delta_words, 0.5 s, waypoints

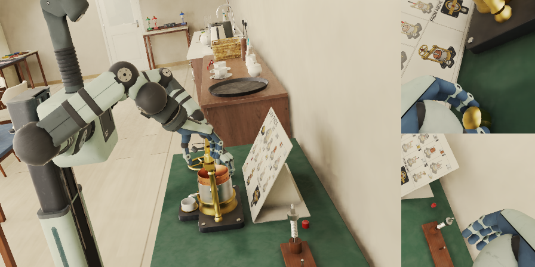R -57 378 864, 0 100 0, 91 0 41, 49, tips 12 8 104, 17 70 106, 4 70 105, -11 70 102. L -7 742 1484, 0 100 0, -69 0 72, 22, tips 13 -21 104, 20 -56 105, 5 -56 105, -9 -34 53. Base. Camera 759, -5 34 94, 99 15 0

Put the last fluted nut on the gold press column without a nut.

R right 0 tipaway 0 close 1t500500500i500501500m500500500r500501500 L right 1 up 6 tipaway 0 close 15t501484496i499509498m500508498r500499495 B500500500
